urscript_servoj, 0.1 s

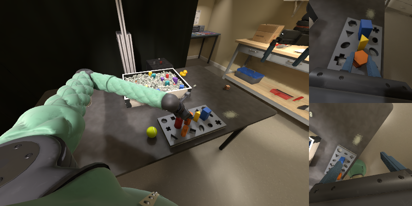R joints 91 44 -65 89 -90 115 -135, 834 -304 399, 0 0 -100, 0 -100 0, 110. L joints 78 47 -93 138 39 -59 57, 597 11 114, 50 -50 -70, -71 -71 0, 34. Torso joints 573. Base. Head 24 42. Camera 139 34 588, 67 30 -68, 41 -91 0
servoj([1.5948, 0.7754, -1.1384, 1.5602, -1.5637, 2.0151, -2.3528]) # right
rq_move(0) # right
servoj([1.3603, 0.8272, -1.6187, 2.4070, 0.6763, -1.0283, 0.9985]) # left
rq_move(176) # left
set_torso([0.573])
set_base([0.000, 0.000, 0.0000])
set_head([0.4230, 0.7362])

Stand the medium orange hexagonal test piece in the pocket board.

servoj([1.3488, 0.8285, -1.6206, 2.4051, 0.6617, -1.0227, 0.9998]) # left
rq_move(230) # left
set_base([0.000, 0.000, -0.0001])
